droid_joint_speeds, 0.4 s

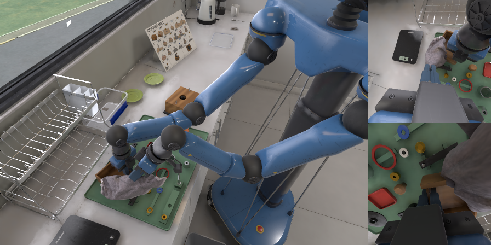R joints -2 52 53 0 -105 -113, 704 -190 918, 0 0 -100, 91 42 0, 9. L joints -26 44 87 -4 -93 -24, 698 -68 1058, 58 -21 -79, -65 -70 -29, 3. Torso joints 628. Base. Camera 749 371 1737, -34 -61 -71, -88 47 1

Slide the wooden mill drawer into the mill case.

[0.00, -0.01, -0.01, 0.00, 0.01, 0.00, 1.00, 0.00, -0.01, 0.00, 0.00, 0.02, 0.00, 1.00, 0.032, 0.000, 0.000, 0.000]
